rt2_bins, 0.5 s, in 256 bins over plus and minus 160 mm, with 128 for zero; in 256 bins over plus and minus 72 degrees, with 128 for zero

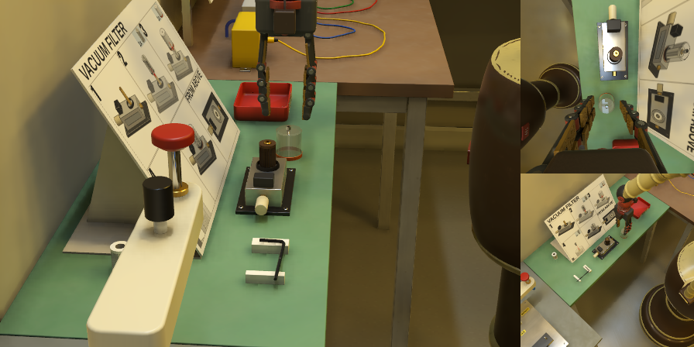R 478 219 101, 0 0 -100, 97 24 0, 52. Camera 76 1458 616, 31 -84 -44, -94 -33 -1

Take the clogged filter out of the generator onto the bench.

0 129 183 137 128 128 128 184
